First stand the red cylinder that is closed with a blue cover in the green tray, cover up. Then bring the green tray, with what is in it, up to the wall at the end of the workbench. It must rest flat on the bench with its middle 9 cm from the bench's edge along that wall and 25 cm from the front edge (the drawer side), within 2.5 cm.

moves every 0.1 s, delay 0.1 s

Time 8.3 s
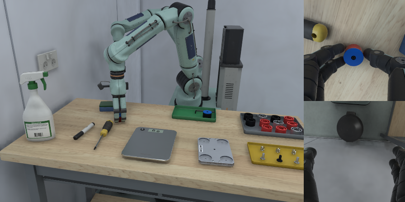C521 R449607658500600500479500402153t500408677i515590678m485590678e525518701 L465619513500600500478500598035t500529677i515472678m485472678e534513555

Lt500501500i500505500m500499500
Lt500499500i500501500m500501500
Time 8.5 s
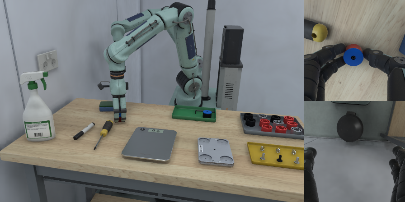C521 R449607658500600500479500402153t500408677i515590678m485590678e525518701 L465619513500600500478500598033t500528677i515474678m485472678e534513555

Lt500494498i500503499m500505499
Lt500488497i500506498m500509498
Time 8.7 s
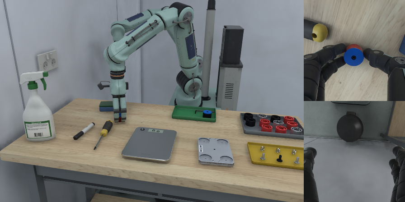C521 R449607658500600500479500402153t500408677i515590678m485590678e525518701 L465619513500600500478500598033t500529677i515475678m485472678e534513555

Li500507498
Li500507498
